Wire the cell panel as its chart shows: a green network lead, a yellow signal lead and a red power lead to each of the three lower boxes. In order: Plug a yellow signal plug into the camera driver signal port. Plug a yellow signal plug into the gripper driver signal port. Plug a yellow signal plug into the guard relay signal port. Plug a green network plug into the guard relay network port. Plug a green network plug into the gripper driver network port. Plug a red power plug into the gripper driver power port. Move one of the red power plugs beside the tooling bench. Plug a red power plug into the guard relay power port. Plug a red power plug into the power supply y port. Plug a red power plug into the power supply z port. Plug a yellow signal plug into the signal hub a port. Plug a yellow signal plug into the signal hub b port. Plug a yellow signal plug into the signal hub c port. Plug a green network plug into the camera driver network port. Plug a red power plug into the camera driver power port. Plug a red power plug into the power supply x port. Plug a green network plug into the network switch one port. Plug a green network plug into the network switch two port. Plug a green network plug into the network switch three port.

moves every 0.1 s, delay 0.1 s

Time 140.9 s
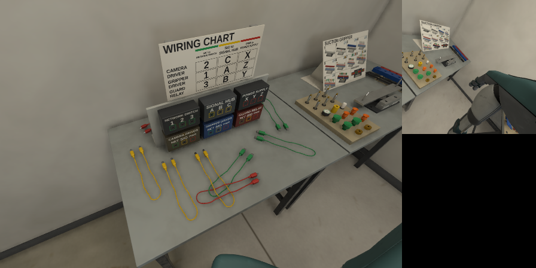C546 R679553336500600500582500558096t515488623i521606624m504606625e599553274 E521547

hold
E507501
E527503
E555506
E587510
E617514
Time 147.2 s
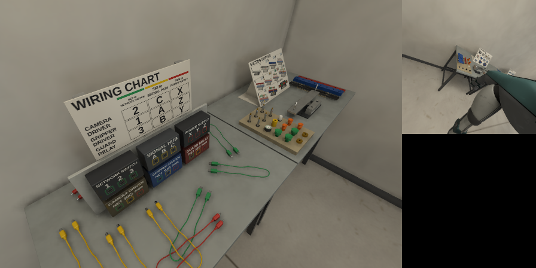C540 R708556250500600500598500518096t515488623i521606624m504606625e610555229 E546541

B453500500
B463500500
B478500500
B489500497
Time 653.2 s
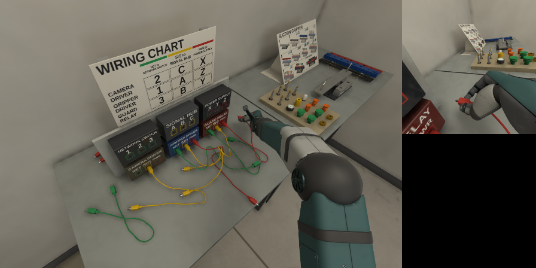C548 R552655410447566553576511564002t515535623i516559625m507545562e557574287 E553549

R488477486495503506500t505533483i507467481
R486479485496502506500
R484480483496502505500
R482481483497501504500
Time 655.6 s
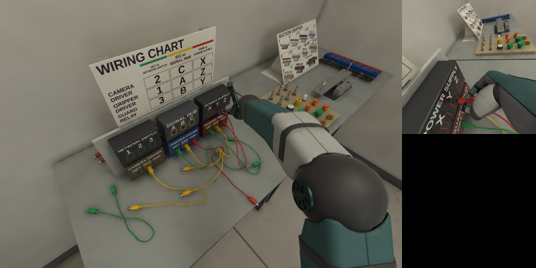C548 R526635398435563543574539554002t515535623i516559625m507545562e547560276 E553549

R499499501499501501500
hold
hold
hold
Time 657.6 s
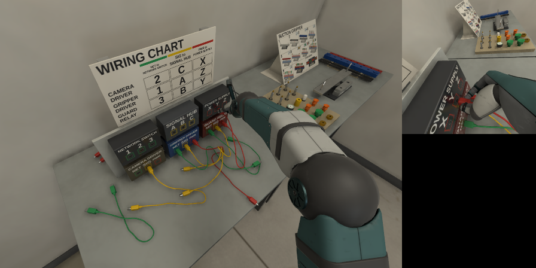C548 R525635400435563542575542552002t515535623i516559625m507545562e547561277 E553549

hold
hold
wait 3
R499500500
hold
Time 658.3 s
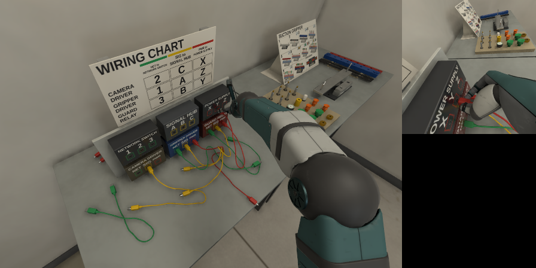C548 R525635399435563542575542552002t515535623i516559625m507545562e547561277 E553549

R499499501
R499499502
R499500502500501501500
R498501502
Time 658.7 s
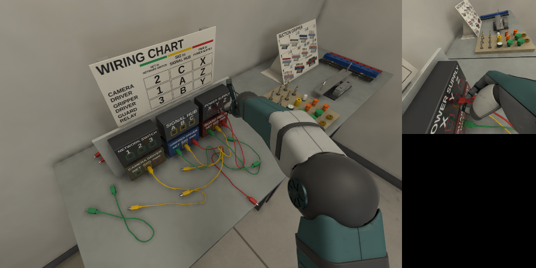C548 R525635400435563542574542552002t515535623i516559625m507545562e547561277 E553549

R498501502500501501500
R498501503500501501500
R497501503500501501500
R497501503500501501500
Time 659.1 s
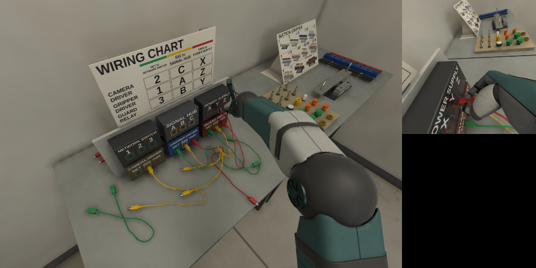C548 R525635400435562543575543551002t514535623i516559625m507545562e547562278 E553549

R497501504500501501500
R497500504500501501500
R497500504500501501500
R496500504500501501500t509532484i507466481
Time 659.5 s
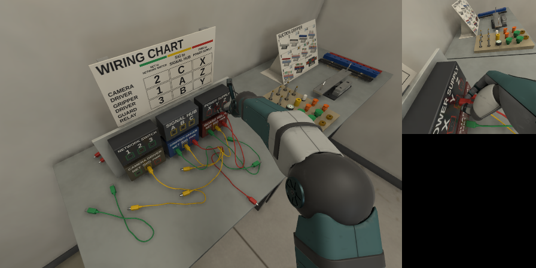C548 R524635401435561544575544549002t512536623i516559625m507545562e546562278 E553549

R495501504500501501500
R494500504500501501500
R495500503500501501500
R496500503
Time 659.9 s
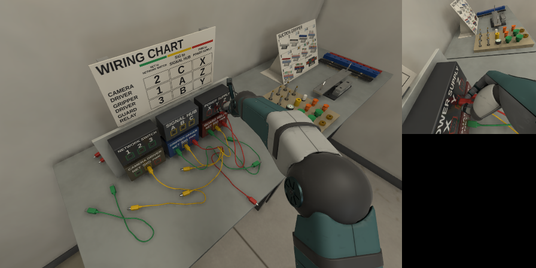C548 R524635401434561545575546548002t512536623i516559625m507545562e546563279 E553549

R495500503
R495500504
R495500504
R494500505t510532484
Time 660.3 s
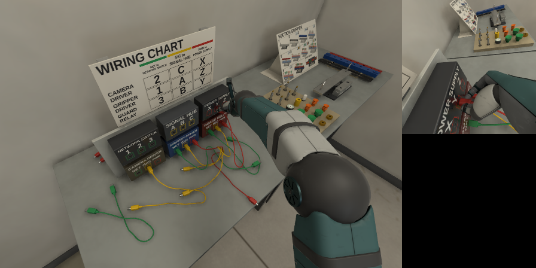C548 R523635402434560545575546547001t512536623i516559625m507545562e546563279 E553549

hold
R494500506
hold
R499501501500500500500t507533483i507467481
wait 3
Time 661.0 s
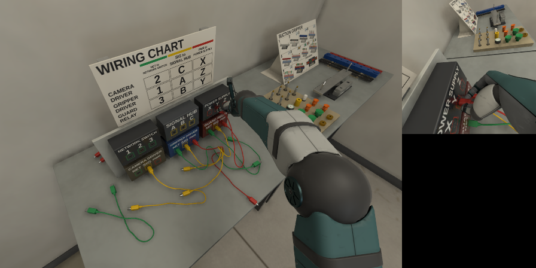C548 R524635401434560545575547547001t512536623i516559625m507545562e546563279 E553549

hold
R498501502
hold
R499501501
R500501501500499499500
R499501500500498499500
R500500500500498499500
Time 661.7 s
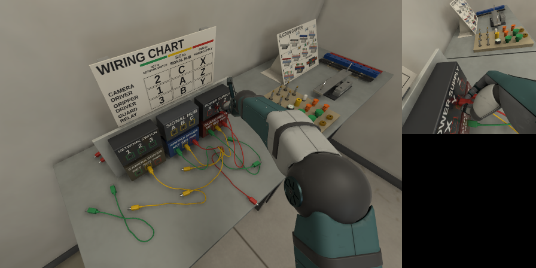C548 R524635401434561545575546547002t512535623i516559624m507545562e546563279 E553549

R501500499500499499500
R501501499500499499500
hold
R501500499
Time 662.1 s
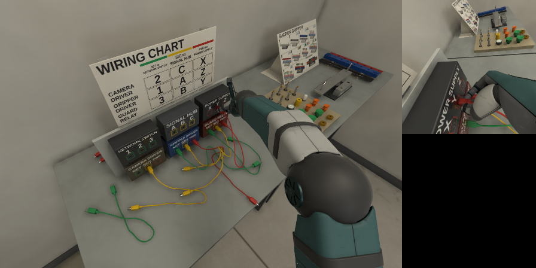C548 R524635401435562544575545549002t513535623i516559624m507545562e547563278 E553549

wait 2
R500500499t503518493i503482493
Rt500501500i500499500
R504497497t500498500i500502500
R509492493500500499500t500496500i500504500
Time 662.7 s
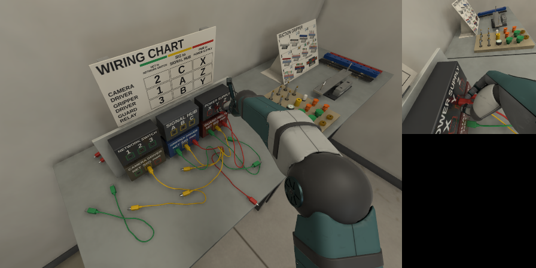C548 R524635401435562543575545549004t513533624i516560625m507545562e547563278 E553549

R517485487501501499500t501493500i500507500m500500502
R521480482500501498500t501492500i499508500m500497504
R518476477499497495500t502495501i499504501m499499509
R512473474499493492500m499500508
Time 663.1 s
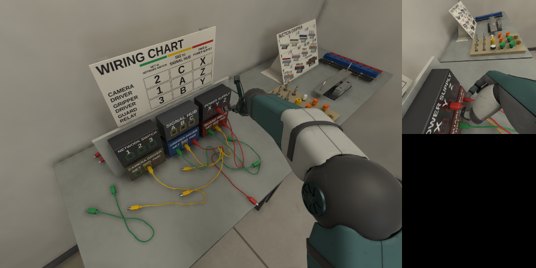C548 R531629395436563544576543548015t514526624i516568625m507543566e549557273 E553549

R505474477498489490500m500501506
R500478482497487489500m500500502
R496483487497486489500m500500502
R495485488497486489500
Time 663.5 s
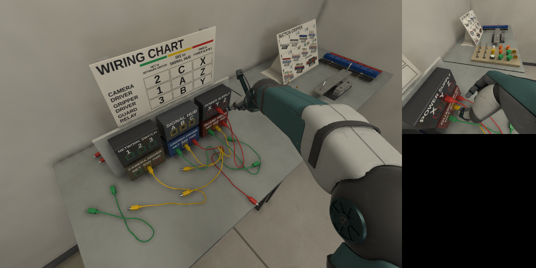C548 R533619386440573532573534560016t515525624i515568626m506543573e550550265 E553549

R495487488496486490500
R495489488496486490500
R495493488496485490500
R497495488496485490500
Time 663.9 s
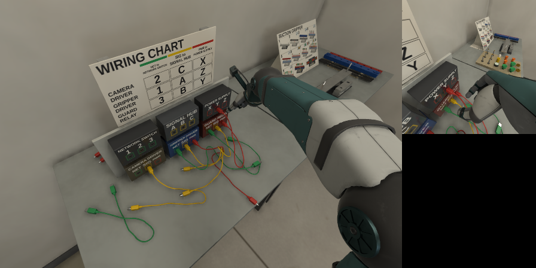C548 R532615380447583517564527572016t515525624i515568626m506543574e550548262 E553549

R498496489496485490500
R499497489496485491500
R499497490495486491500
R499497491495486491500
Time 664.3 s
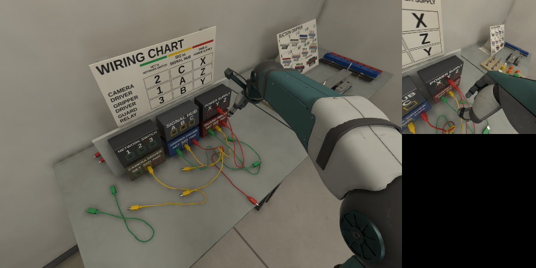C548 R532613375457590501550523583016t515525624i515568626m506543574e550547261 E553549

R499498492495485492500
R499498492494485492500
R499498491494485492500
R499498491494485493500
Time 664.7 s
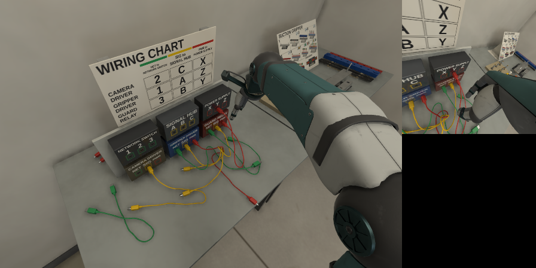C548 R532613371469594486534524591016t515525624i515568626m506543574e549548262 E553549

R500499491494485493500
R500499491494484493500
R500499491494484494500
R500499490494484494500
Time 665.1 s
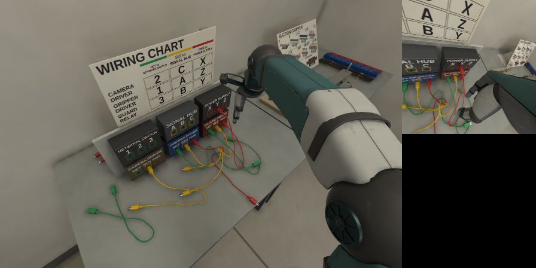C548 R533612367484595473516529594016t515525624i515568626m506543574e549549264 E553549

R500500490494485494500
R500500491493485495500
R500500491493484495500
R500499491493484495500
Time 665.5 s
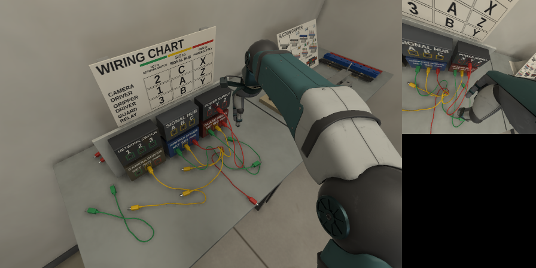C548 R533612362499593462497538593016t515525624i515568626m506543574e548551266 E553549

R500499490494484496500
R500500490493484496500
R501500490493484497500
R501500491493484497500
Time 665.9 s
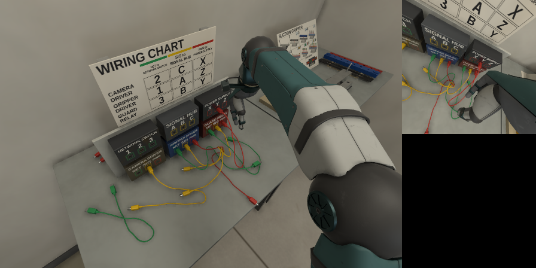C548 R534612358514588455479547586016t515525624i515568626m506543574e547553269 E553549

R501500490493484497500
R501501489493484498500
R502502489493483498500
R502503489493483498500
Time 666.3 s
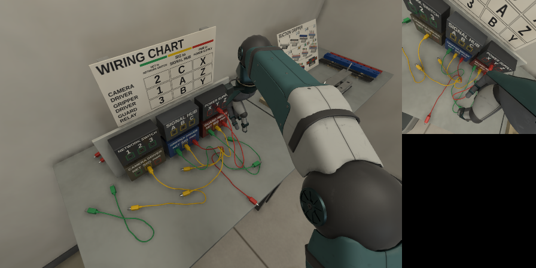C548 R535612353528583452461555574016t515525624i515568626m506543574e546555270 E553549

R502505490493484499500
R503507490493484499500
R503508489492484499500
R502508489492484500500
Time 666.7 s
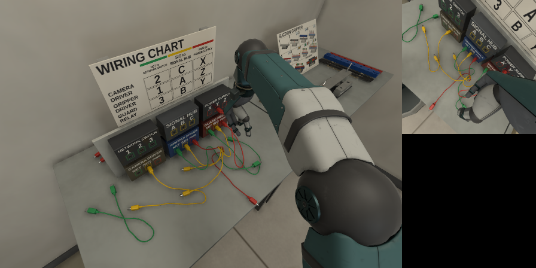C548 R537614349541578453446563557016t515525624i515568626m506543574e546556272 E553549

R502508489492484500500
R502509488492484501500
R503510488492484501500
R503510488492484501500
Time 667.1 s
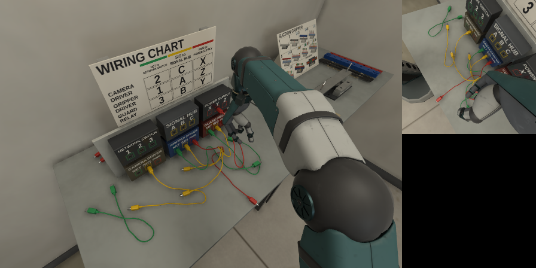C548 R538618345552573455435568535016t515525624i515568626m506543574e545557273 E553549

R504511488492485502500
R504513488491485502500
R504513488491485503500
R504513488491485503500
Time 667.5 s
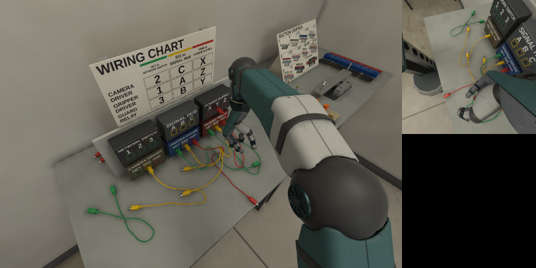C548 R540622340559569459428568511016t515525624i515568626m506543574e545558274 E553549

R505513488491485504500
R506513489491485504500
R505514490491486504500
R505514489490486505500
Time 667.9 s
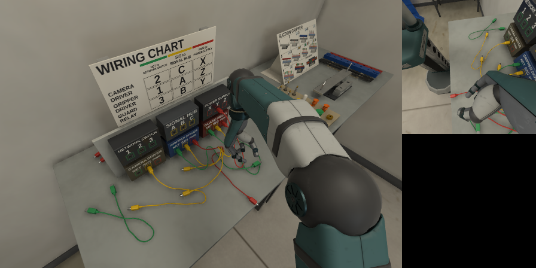C548 R542628335564568464425564486016t515525624i515568626m506543574e544559275 E553549

R504514488490486505500
R504514488490487505500
R504514489489487506500
R505516490489487506500
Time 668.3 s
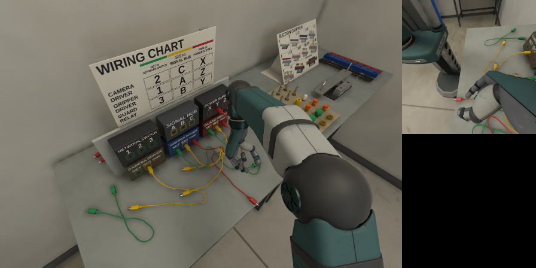C548 R544634331566567467425555463016t515525624i515568626m506543574e544561276 E553549

R505517491489488506500
R505517491488489507500
R505518491488489507500
R505520492488489508500
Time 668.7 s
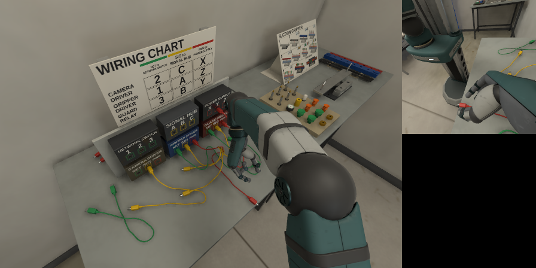C548 R546641327565568467429539442016t515525624i515568626m506543574e544565280 E553549

R505521491488490508500
R505524491488491508500
R506528490488491509500
R506532490488492509500
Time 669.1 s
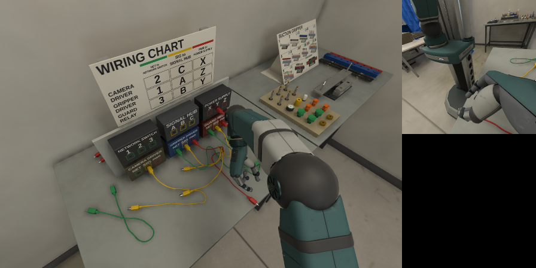C548 R548651323562570464435520427016t515525624i515568626m506543574e544571284 E553549

R506534491489494507500
R505534493492496506500
R504528495495498504500
R503520497498499502500
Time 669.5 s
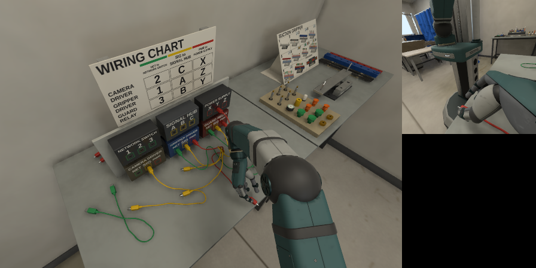C548 R550665319558571459440502420016t515525624i515568626m506543574e544581290 E553549

R502510499
hold
R500500500500500500500
hold
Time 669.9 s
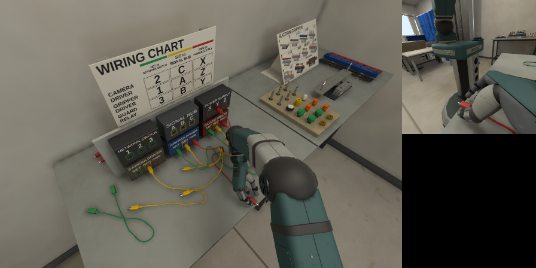C548 R551668319557571458440501420016t515525624i515568626m506543574e545584292 E553549

hold
R501501499
R501503498
R501505498
R502505499
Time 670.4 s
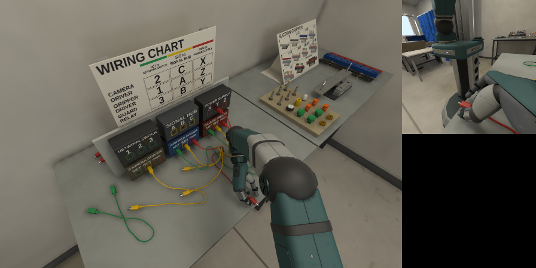C548 R551669319557571458440500420016t515525624i515568626m506543574e545585292 E553549

R503504501499501500500
R505502503500501500500
R505501504500501500500
R505501504500502500500
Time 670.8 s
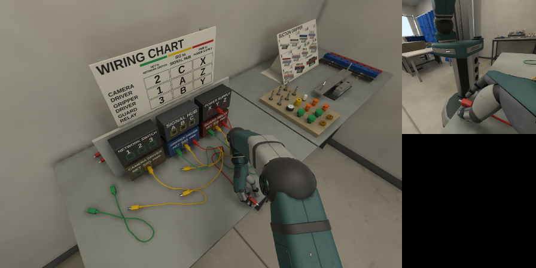C548 R552671319556571457439500420016t515525624i515568626m506543574e546586292 E553549

R505501504
R504500504
R503499504500501500500
R502500504
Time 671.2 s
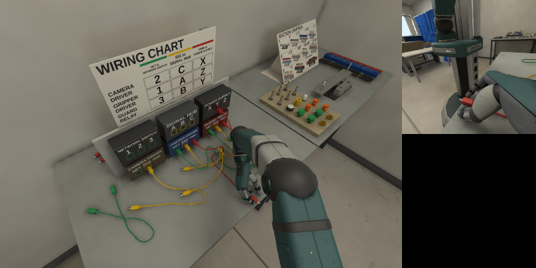C548 R554671321555571456438500422016t515525624i515568626m506543574e547588293 E553549

R499501504
R496501502500499500500
R496500501
R498500500
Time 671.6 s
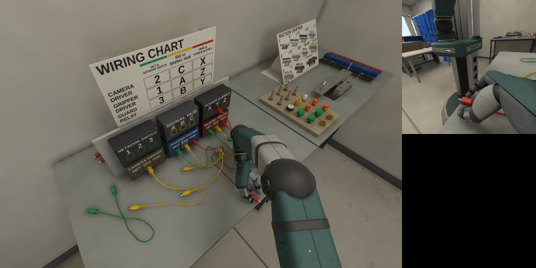C548 R554671322556570456438500422016t515525624i515568626m506543574e547590294 E553549

hold
R500501500
hold
hold
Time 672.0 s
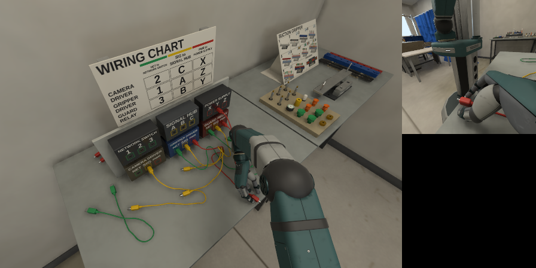C548 R553672322556570456438500421016t515525624i515568626m506543574e547590294 E553549

R500500499
hold
hold
R500501500
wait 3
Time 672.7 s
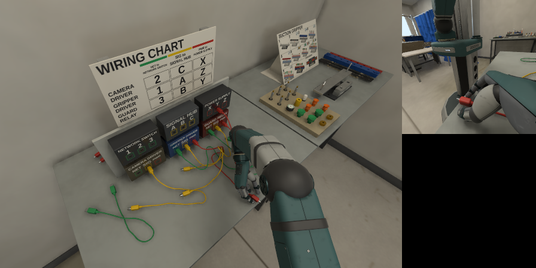C548 R553672322556570456438500421016t515525624i515568626m506543574e547590294 E553549

hold
R499500500
hold
R498501499
R499501499500500500500
R500500500
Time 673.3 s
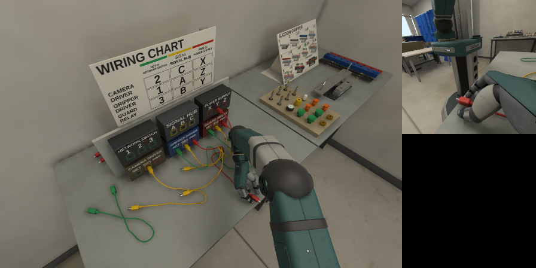C548 R553672322556570456438500421016t515525624i515568626m506543574e546590294 E553549

Ri500501499
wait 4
Rt500501500
Rt500505500i500497501
R500500499
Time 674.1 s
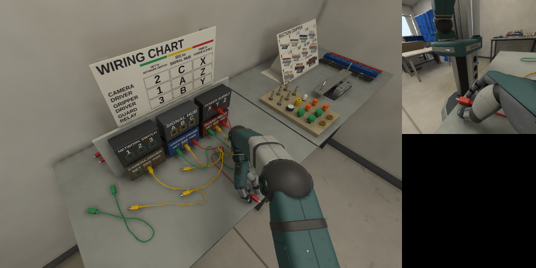C548 R553672322556570456438500421016t515525624i515568625m506543574e546590294 E553549

Rt500505500i500496500
Rt499504500i500494500
Rt499504500i500494500
Rt499504500i500494500
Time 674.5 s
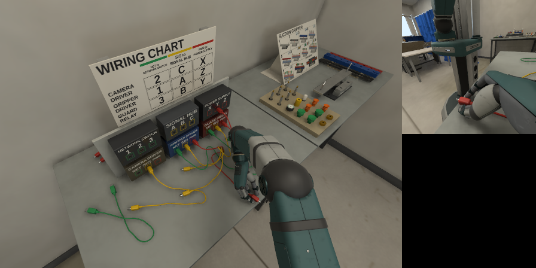C548 R553672322556570456438500421008t516531624i516564626m506543574e546590294 E553549

Rt500505500i501493500
R500500500t500508497i501490497
Rt502523491i504477490m500500497
Rt503528487i506473486
